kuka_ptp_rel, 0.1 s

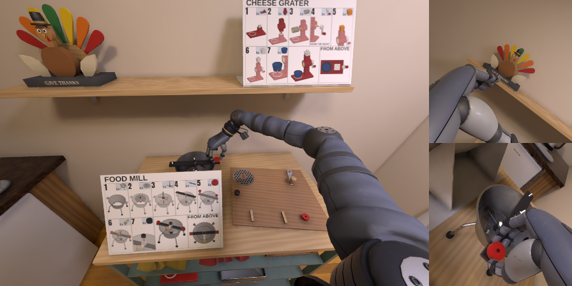R joints 88 45 -94 66 125 -69 -71, 607 -245 176, 0 -1 -100, 10 99 -1, 22, tips 15 26 124, 24 63 125, 6 63 125, -10 40 60, -21 40 54. L joints 17 47 55 140 83 -75 80, 372 328 550, 59 -80 -10, -78 -53 -34, 96, tips 15 12 123, 21 -106 124, 4 -106 125, -13 -107 122, -28 -104 102. Torso joints 796. Base. Camera 131 -35 644, 75 -31 -58, -39 -92 0

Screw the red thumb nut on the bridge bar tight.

R: PTP_REL {A1 2.18, A2 2.22, A3 -3.73, A4 5.28, A5 -4.39, A6 7.29, A7 12.57}
R: GRIP(7.1)
R: SET_ring({ring_x 0.1, ring_y 0.8, ring_z -1.2})
R: SET_little({little_x -0.3, little_y 0.8, little_z -1.0})
L: PTP_REL {A1 -0.18, A2 -0.34, A3 0.07, A4 0.26, A5 -0.08, A6 -0.02, A7 -0.13}
SET_torso({t1 1.9})
